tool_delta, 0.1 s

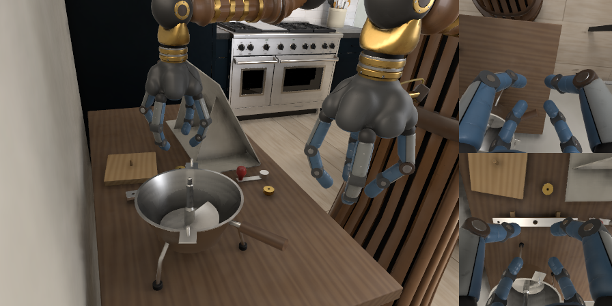R -110 343 728, 0 100 1, 93 0 -37, 75, tips 0 -47 178, 47 0 179, 0 47 179, -47 0 179. L 216 291 466, 0 100 0, 95 0 -31, 49, tips 0 35 179, 34 0 179, 0 -34 179, -34 0 179. Camera 508, 3 47 88, 100 -6 0

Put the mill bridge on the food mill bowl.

R500500514500500500499t500500500i500500500m500500500r500500500 L500500500t500500500i500500500m500500500r500500500
